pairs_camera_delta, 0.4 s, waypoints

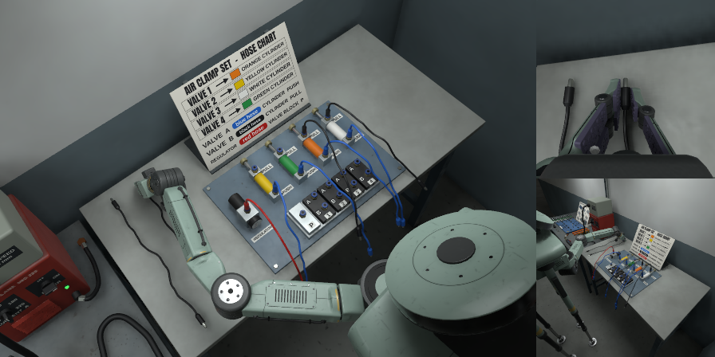R -388 25 1572, -49 7 87, 77 -44 47, 13. Base. Camera 2236, -5 -49 -87

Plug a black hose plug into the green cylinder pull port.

position x=+40 y=-40 z=-109 rotation rx=+6.3 ry=+8.3 rz=-12.0 grip=-13 | base forward=+0 left=+0 turn_left=+0.0
